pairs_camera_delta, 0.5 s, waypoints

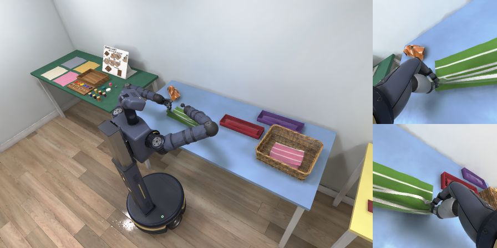R 104 -19 1799, 8 69 72, 79 -48 38, 0, tips 14 38 125, 17 52 126, 7 44 67, -10 42 60, -21 41 54. L -141 -128 1967, 15 72 68, -36 68 -64, 0, tips 11 -42 124, 17 -52 126, 7 -45 62, -10 -43 56, -22 -42 51. Base. Camera 1336, -10 -72 -69

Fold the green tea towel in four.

R: position x=-29 y=+43 z=-15 rotation rx=-0.1 ry=-1.2 rz=-0.2 thumb thumb_x=+1 thumb_y=+9 thumb_z=-2 index index_x=+1 index_y=-7 index_z=-2 middle middle_x=+0 middle_y=+0 middle_z=-1 ring ring_x=+0 ring_y=+0 ring_z=-1 little little_x=+0 little_y=+0 little_z=-1 | L: position x=-25 y=+38 z=-14 rotation rx=-0.6 ry=+0.8 rz=+0.7 thumb thumb_x=+6 thumb_y=-13 thumb_z=-4 index index_x=+2 index_y=+13 index_z=-4 middle middle_x=+0 middle_y=+0 middle_z=+1 ring ring_x=+0 ring_y=+0 ring_z=+0 little little_x=+0 little_y=+0 little_z=+0
